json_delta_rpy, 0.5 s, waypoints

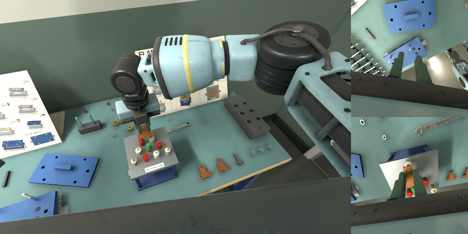R 442 55 179, 0 0 -100, 22 -98 0, 17. L 339 398 251, 0 0 -100, -53 -85 0, 25. Base. Head -7 50. Camera 120 -9 614, 63 -8 -77, -12 -99 0

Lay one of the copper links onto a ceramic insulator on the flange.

{"right": {"position": {"x": 0.0, "y": -0.1, "z": -4.8}, "grip": 0.00}, "left": {"position": {"x": 0.2, "y": 0.1, "z": 0.1}, "rotation": {"roll": -0.3, "pitch": -0.1, "yaw": 0.1}}, "base": {"forward": -1.0, "left": 0.4, "turn_left": 0.0}}
